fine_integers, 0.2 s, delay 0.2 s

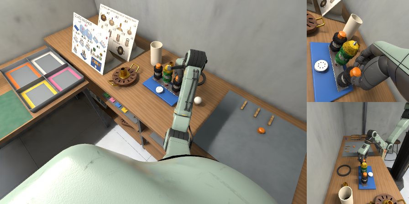R 621 333 158, 0 0 -100, 74 67 0, 26, tips 19 34 148, 31 79 149, 8 79 150, -14 49 78. Base. Camera 84 48 767, 42 38 -82, 67 -74 0
62091,33263,15823,-12675,-28743,-10,2569,1865,3442,14827,3066,7935,14947,840,7906,14951,-1376,4879,7832,0,0,0

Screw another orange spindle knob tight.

62121,33337,15919,-21827,-22644,-10,867,2123,5141,14355,2972,7089,14752,740,6957,14656,-1375,4880,7269,5,0,1
